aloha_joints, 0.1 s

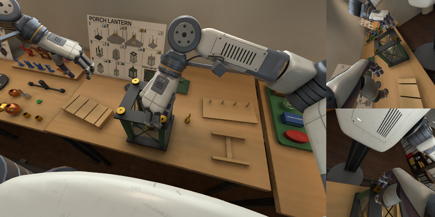R joints 84 10 -78 100 120 -87 -66, 331 76 985, 0 0 -100, -92 39 0, 24, tips 15 27 124, 24 66 125, 6 66 125, -10 41 66, -21 39 59. L joints 82 88 -73 103 124 -80 -60, 426 395 1003, 0 0 -100, -25 97 0, 44, tips 15 -17 124, 24 -77 125, 6 -76 125, -10 -40 66, -21 -39 59. Torso joints 647. Base. Head 14 55. Camera 120 19 1347, 56 13 -82, 24 -97 0
[1.426, 1.527, -1.267, 1.798, 2.156, -1.399, -1.052, 0.46, 0.015, -0.017, 0.124, 0.024, -0.077, 0.125, 0.006, -0.076, 0.125, -0.010, -0.040, 0.066, -0.021, -0.039, 0.059, 1.471, 0.180, -1.365, 1.748, 2.101, -1.510, -1.154, 0.25, 0.015, 0.027, 0.124, 0.024, 0.066, 0.125, 0.006, 0.066, 0.125, -0.010, 0.041, 0.066, -0.021, 0.039, 0.059, 0.647, 0.000, 0.000, 0.000, 0.240, 0.961]

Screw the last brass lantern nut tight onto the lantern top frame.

[1.427, 1.528, -1.266, 1.801, 2.157, -1.399, -1.050, 0.46, 0.015, -0.017, 0.124, 0.024, -0.077, 0.125, 0.006, -0.076, 0.125, -0.010, -0.040, 0.065, -0.021, -0.040, 0.059, 1.496, 0.291, -1.388, 1.885, 2.008, -1.292, -0.810, 0.22, 0.015, 0.032, 0.123, 0.023, 0.064, 0.125, 0.006, 0.065, 0.125, -0.010, 0.041, 0.066, -0.021, 0.039, 0.059, 0.646, 0.000, 0.000, 0.000, 0.240, 0.961]
